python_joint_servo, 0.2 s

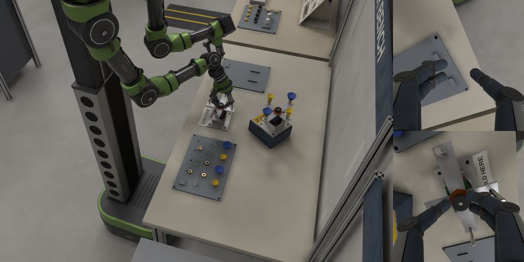R joints -59 14 77 -38 -79 -106, 390 174 118, 0 0 -100, -98 19 0, 25, tips 0 -21 144, 12 20 146, -12 24 147. L joints 46 -9 104 -40 -105 -81, 246 488 120, 0 0 -100, -89 46 0, 36, tips 0 27 145, 12 -26 147, -12 -26 146. Torso joints 841. Base. Camera 709 -1020 1374, -22 61 -76, 94 35 1
right.servo_j([-1.037, 0.251, 1.348, -0.662, -1.378, -1.854])
right.gripper.move(0.025)
right.move_thumb(0.000, -0.021, 0.144)
right.move_index(0.012, 0.020, 0.146)
right.move_middle(-0.012, 0.024, 0.147)
left.servo_j([0.796, -0.150, 1.822, -0.696, -1.833, -1.409])
left.gripper.move(0.036)
left.move_thumb(0.000, 0.027, 0.145)
left.move_index(0.012, -0.026, 0.147)
left.move_middle(-0.012, -0.026, 0.146)
torso.move(0.841)
base.move(0.000, 0.000, 0.000)

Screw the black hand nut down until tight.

right.servo_j([-1.029, 0.207, 1.419, -0.611, -1.263, -2.055])
right.gripper.move(0.023)
right.move_thumb(0.000, -0.020, 0.144)
right.move_index(0.012, 0.018, 0.145)
left.servo_j([0.796, -0.151, 1.823, -0.696, -1.833, -1.409])
